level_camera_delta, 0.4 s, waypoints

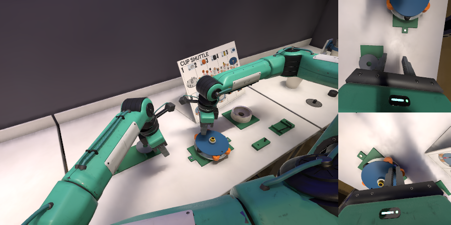R 144 552 546, 2 100 0, 6 0 100, 9. L -21 523 432, 32 94 13, 39 0 -92, 44. Base. Camera 1471, 0 64 77, 100 0 0

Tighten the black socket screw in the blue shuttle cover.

R500500500501521501497 L500500500 B500500500
